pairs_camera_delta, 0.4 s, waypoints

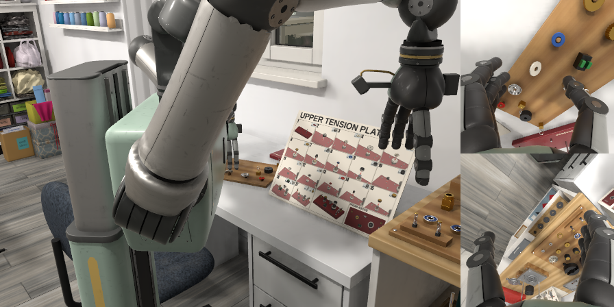R 289 3 674, 4 93 35, 11 -35 93, 126, tips 0 -75 145, 23 74 147, 0 74 147, -23 74 147. L -8 22 1527, 4 93 36, -12 -35 93, 81, tips 0 49 148, 23 -59 149, 0 -50 149, -23 -57 148. Base. Camera 629, -4 -93 -35

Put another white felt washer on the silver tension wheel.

R: position x=+0 y=+0 z=+0 rotation rx=+0.0 ry=+0.0 rz=-0.1 | L: grip=+45 thumb thumb_x=+0 thumb_y=+26 thumb_z=-3 index index_x=+0 index_y=-41 index_z=-17 middle middle_x=+0 middle_y=-24 middle_z=-3 ring ring_x=+0 ring_y=-46 ring_z=-19 | base forward=+0 left=+0 turn_left=+0.0
